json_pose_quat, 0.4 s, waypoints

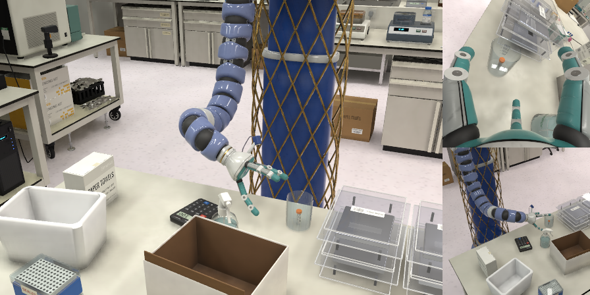R 739 140 116, 14 89 -43, 99 -16 -1, 142, tips 0 -82 147, 71 41 147, -71 41 147. Camera 1831 458 774, -83 -36 -42, -39 92 -1
{"arm": {"position": [0.739, 0.140, 0.116], "rotation": [0.352, -0.645, -0.545, -0.404], "gripper": 0.142, "thumb": [0.000, -0.082, 0.147], "index": [0.071, 0.041, 0.147], "middle": [-0.071, 0.041, 0.147]}}

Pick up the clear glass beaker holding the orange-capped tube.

{"arm": {"position": [0.739, 0.142, 0.101], "rotation": [0.346, -0.646, -0.544, -0.407]}}
